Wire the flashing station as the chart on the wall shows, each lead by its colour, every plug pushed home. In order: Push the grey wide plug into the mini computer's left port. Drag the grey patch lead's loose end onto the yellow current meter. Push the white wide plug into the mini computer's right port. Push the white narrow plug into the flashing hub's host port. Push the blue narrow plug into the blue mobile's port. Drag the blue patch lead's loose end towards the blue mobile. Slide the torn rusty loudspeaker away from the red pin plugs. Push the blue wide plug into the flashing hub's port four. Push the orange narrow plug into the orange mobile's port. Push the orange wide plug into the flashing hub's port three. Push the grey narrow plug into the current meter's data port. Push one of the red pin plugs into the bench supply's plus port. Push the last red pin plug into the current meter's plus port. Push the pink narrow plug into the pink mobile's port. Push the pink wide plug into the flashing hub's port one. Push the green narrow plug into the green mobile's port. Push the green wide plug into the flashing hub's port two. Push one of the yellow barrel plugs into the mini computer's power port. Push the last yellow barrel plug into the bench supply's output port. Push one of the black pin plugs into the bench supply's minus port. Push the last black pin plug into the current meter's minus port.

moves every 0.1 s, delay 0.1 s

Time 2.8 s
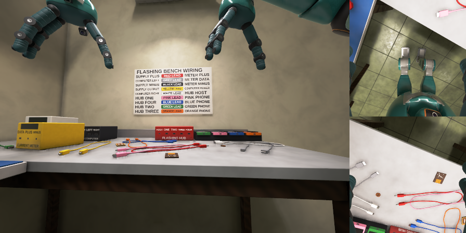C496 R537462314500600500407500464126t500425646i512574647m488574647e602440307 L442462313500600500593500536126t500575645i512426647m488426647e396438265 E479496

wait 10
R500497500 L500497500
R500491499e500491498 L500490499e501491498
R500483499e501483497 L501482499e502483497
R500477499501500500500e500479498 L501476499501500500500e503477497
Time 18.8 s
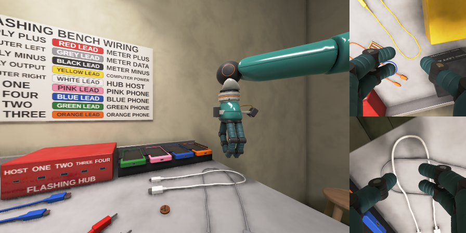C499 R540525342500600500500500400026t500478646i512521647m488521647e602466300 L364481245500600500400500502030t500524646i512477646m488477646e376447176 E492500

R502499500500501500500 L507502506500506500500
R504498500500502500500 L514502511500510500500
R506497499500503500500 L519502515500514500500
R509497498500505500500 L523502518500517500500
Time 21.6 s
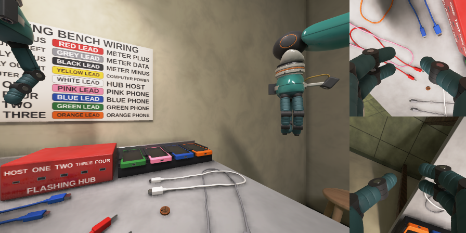C499 R581508335500600500436500423026t500478646i512521647m488521647e624456274 L432491295500600500518500598030t500524646i512477646m488477646e373452254 E492500

L505501503
R500499499
hold
R501500500500501500500 L502500500501501500500
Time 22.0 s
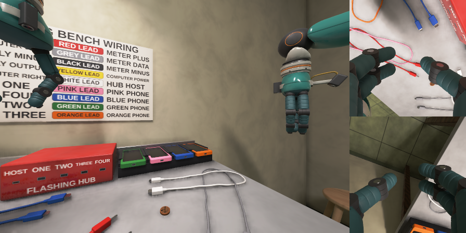C499 R583507334500600500433500425026t500478646i512521647m488521647e625456273 L435492298499600500527500596030t500524646i512477646m488477646e375453259 E492500

R506499497500503500500 L512502502500508500500e506498508
R511497494500506500500 L523505503500515500500
R514496492500508500500 L530508501500518500500
R515497492500508500500 L531509499500518500500
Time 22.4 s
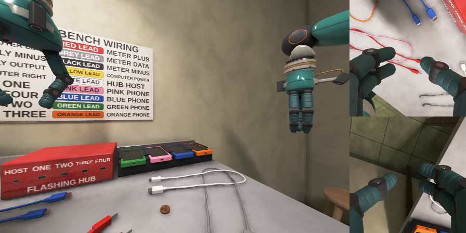C499 R586506333500600500430500429026t500478646i512521647m488521647e626455271 L440492298500600500538500592030t500524646i512477646m488477646e378452263 E492500

R515499491500508500500 L530511499500518499500
R514499489500508500500 L531511499500518499500
R514500489500508500500 L532510499500518500500
R514500490500508500500 L532510499500518500500
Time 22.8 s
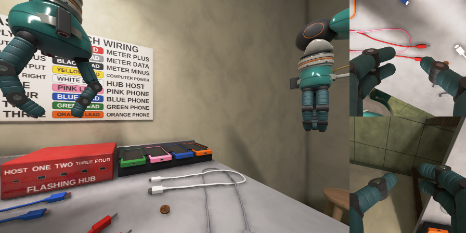C499 R592505329500600500422500438026t500478646i512521647m488521647e629453264 L454497298500600500562500579030t500524646i512477646m488477646e386455273 E492500

R514499489499508500500 L532511500500518500500
R513498489499507500500 L531512500500518500500
R514497489500507500500 L531511499500518499500e526504518
R514496490500508500500 L531510499500518499500
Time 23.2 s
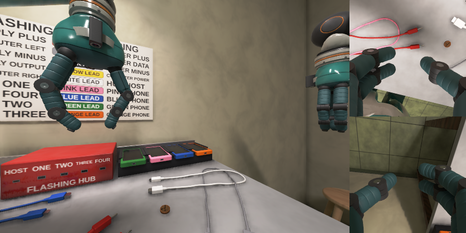C499 R598504324500600499415500447026t500478646i512521647m488521647e631451257 L468502298499600500581501558030t500524646i512477646m488477646e397458283 E492500

R514496490500508500500 L532510499500518500500
R513497491500508500500 L532510499501517500500
R513500490500508500500 L531511500501518499500
R513500489500508500500 L529510500500518499500
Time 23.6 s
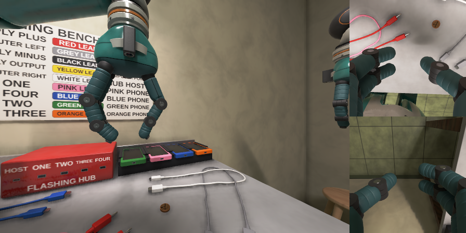C500 R606502318500600500409500459026t500478646i512521647m488521647e633450249 L483506297500600500594500534030t500524646i512477646m488477646e411460290 E492500

R513499489500508500500 L530511498500518500500
R513498490500507500500 L532511497500517500500
R514498491500507500500 L534510498500518500500
R514498491500508500500 L534510499500518499500
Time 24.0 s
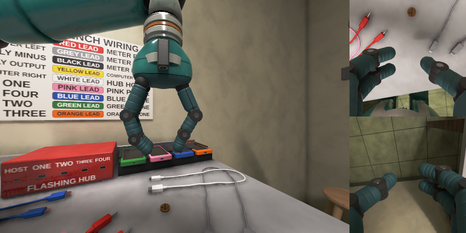C500 R612502313500600500405500470026t500478646i512521647m488521647e634448242 L497511296500600500600500507030t500524646i512477646m488477646e424463295 E492500

R514498491500508500500 L532510499500518499500
R514498490500508500500e502500488 L530510499500518500500
R514498489500508500500 L530509499501518500500
R513498490500507500500 L530509499501517499500
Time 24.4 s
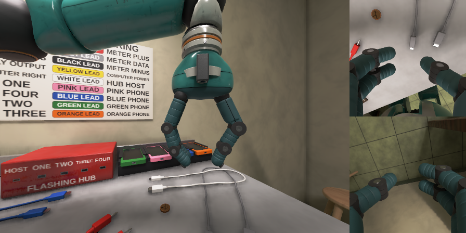C500 R618501309500600500401500483026t500478646i512521647m488521647e635447235 L513515296500600500597500476030t500524646i512477646m488477646e441466297 E492500

R511499491499506500500 L529511499500517499500
R509498493500506500500 L527512499500516500500
R508499494500505500500 L520519499500512500500
R507499494500503500500 L513526498500508499500
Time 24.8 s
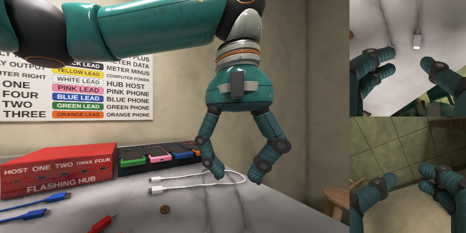C499 R622501306500600500400500492026t500478646i512521647m488521647e633446232 L524521296500600500588500453030t500524646i512477646m488477646e451470297 E492500

R504499497500502500500 L506525499500504499500
R502500499 L501518499
R502500499 L500509499
L500503499
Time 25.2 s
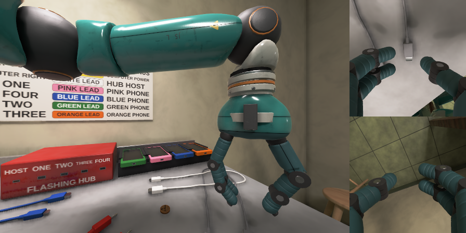C499 R623501305500600500400500495026t500478646i512521647m488521647e633446231 L526530295500600499586500448030t500524646i512477646m488477646e452474297 E492500

hold
hold
L500505501
L501512502
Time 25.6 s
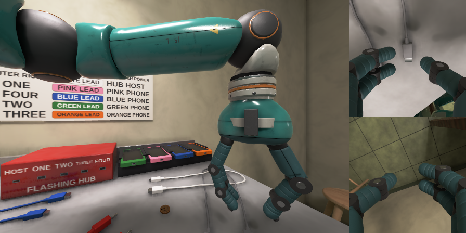C499 R624501305500600500400500495026t500478646i512521647m488521647e633446231 L526531295500600500586499449030t500524646i512477646m488477646e452475297 E492500

L501518502
L501520501501500500500
L501519501
L501515500
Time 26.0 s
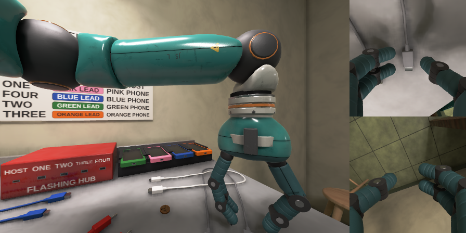C499 R624501305500600500400500495026t500478646i512521647m488521647e633446231 L526538296500600500586500449030t500524646i512477646m488477646e452478297 E492500

L500510500
L500506500
hold
hold
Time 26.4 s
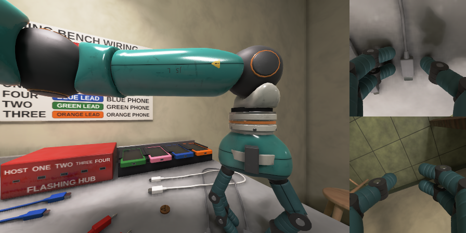C499 R624500305500600500400500495026t500478646i512521647m488521647e633446231 L527542296501600501586500449029t500524645i512477646m488477646e452481296 E492500

Lt500496500i500503500m500503500
Lt500495500i500504500m500504500
hold
Lt500495500i500504500m500504500
Lt500495500i500504500m500504500
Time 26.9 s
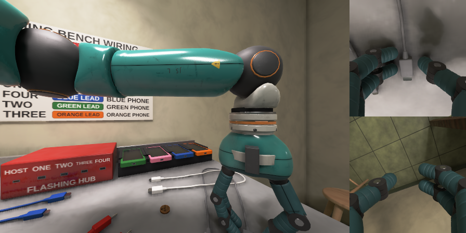C499 R624501305500600500400500495026t500478646i512521647m488521647e633446231 L527542296501600500586499448023t500521645i512481646m488480646e452481297 E492500

Lt500495500i500504500m500504500
Lt500495500i500504500m500504500
Lt500495500i500504500m500504500
Lt500495500i500504500m500504500
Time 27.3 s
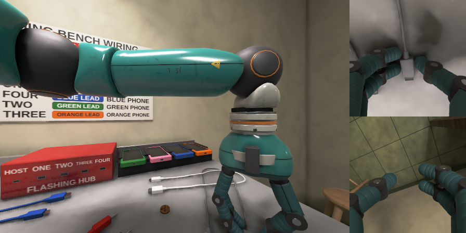C499 R624501305500600500400500495026t500478646i512521647m488521647e633446231 L527542296501600500586499449015t500517646i512485646m488485646e452481297 E492500

Lt500494499i500504500m500504500
Lt500499499i500504500m500499500
Li500502500
Lt500493497i500503498m500505498
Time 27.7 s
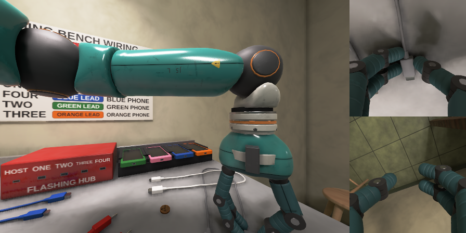C499 R624501305500600500400500495026t500478646i512521647m488521647e633446231 L527542296501600500586499449012t500516646i512489647m488485647e452481297 E492500

Lt500486495i500507497m500510497
Lt500481492i500511495m500514495
Lt500483493
hold
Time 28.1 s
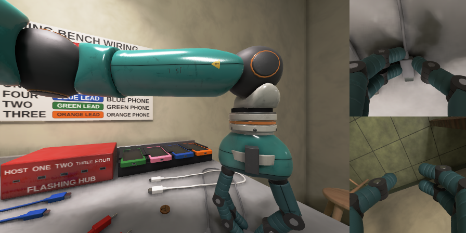C499 R624501305500600500400500495026t500478646i512521647m488521647e633446231 L527542296501600501586500449008t500513645i512489646m488486646e452481297 E492500

hold
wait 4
L499500500
L499497500
L499492500
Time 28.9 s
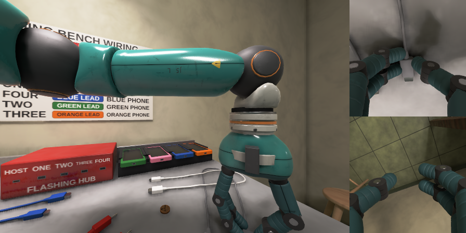C499 R624501305500600500400500495026t500478646i512521647m488521647e633446231 L527542296500600501586500449008t500513645i512490646m488486647e452481297 E492500

L500488500
L500485501500498500500
L500483503500496500500
L501480508500491500500
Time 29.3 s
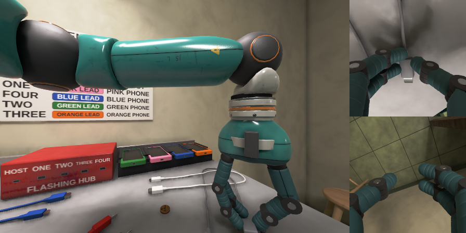C499 R624500305500600500400500495026t500478646i512521647m488521647e633446231 L527537296500600501587500450007t500512645i512491645m488485647e452478297 E492500

L502478513499487500500
L502477514499484500500
L502476514500483500500
L502476515500482500500
